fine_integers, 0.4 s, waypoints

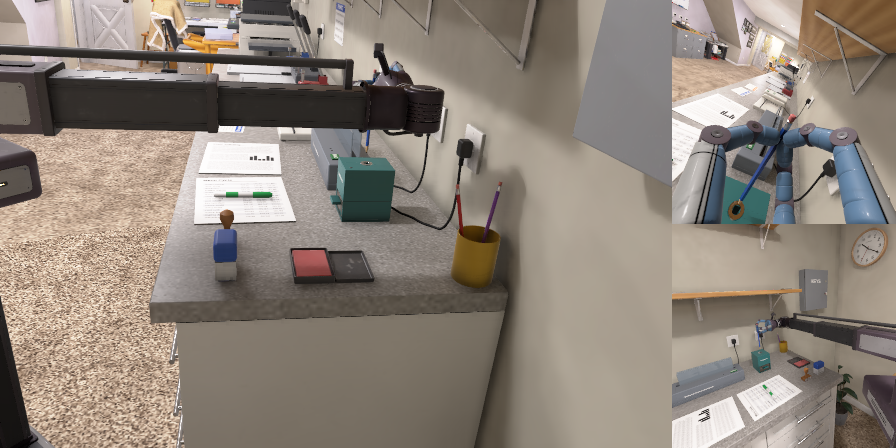R 481 767 1204, -77 63 -2, 63 77 -6, 4, tips 0 -14 132, 7 4 133, -7 5 133. Camera 1087 -228 1409, -51 75 -41, 81 59 6
48118,76705,120409,-5906,-15045,-4847,402,0,-1365,13212,657,431,13270,-700,485,13274

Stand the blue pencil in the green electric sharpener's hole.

48199,77068,120222,-5907,-15036,-4851,0,0,-1079,13078,397,194,12978,-325,155,12965
